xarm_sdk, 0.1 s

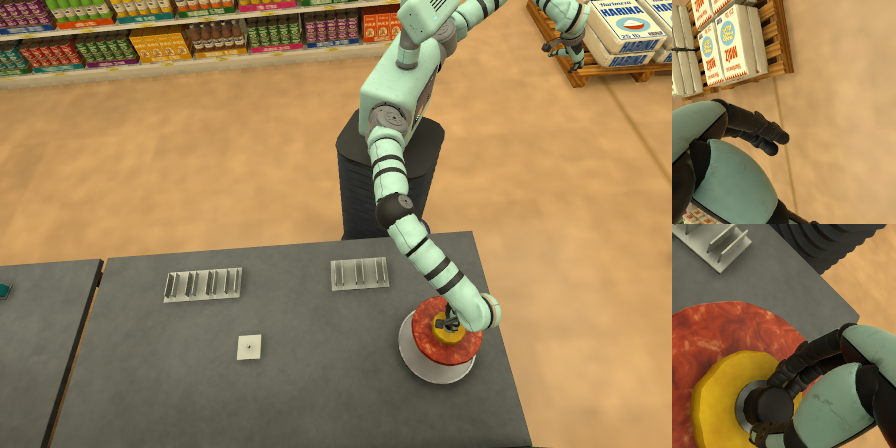R 403 -601 1058, 13 -32 -94, -36 87 -34, 25, tips 11 20 104, 19 57 105, 5 57 105. L 438 344 1238, -28 53 -80, -93 6 36, 75, tips 13 4 104, 20 -83 106, 5 -83 105. Base. Camera 303 -954 2051, -28 43 -86, 89 46 -6
right.set_servo_cartesian([403.5, -601.4, 1057.7, -159.9, -0.2, -157.4])
right.set_gripper_position(259)
right.move_thumb(11.4, 20.1, 104.3)
right.move_index(19.5, 57.2, 105.0)
right.move_middle(4.9, 57.3, 104.9)
left.set_servo_cartesian([438.0, 343.9, 1237.9, 155.6, 28.6, -105.8])
left.set_gripper_position(788)
left.move_thumb(12.9, 4.2, 104.5)
left.move_index(19.5, -83.1, 105.6)
left.move_middle(5.5, -83.0, 105.3)
base.move(0.0, 0.0, 0.0)

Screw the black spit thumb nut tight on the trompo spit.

right.set_servo_cartesian([403.7, -602.6, 1057.0, -159.8, 0.2, -183.4])
right.set_gripper_position(101)
right.move_thumb(15.1, 34.0, 101.3)
right.move_index(18.9, 52.7, 104.0)
right.move_middle(5.5, 51.4, 103.2)
left.set_servo_cartesian([437.6, 343.6, 1238.6, 155.6, 28.6, -105.8])
left.move_thumb(12.4, 5.2, 104.6)
left.move_middle(5.5, -82.9, 105.3)
base.move(0.0, 0.1, 0.0)
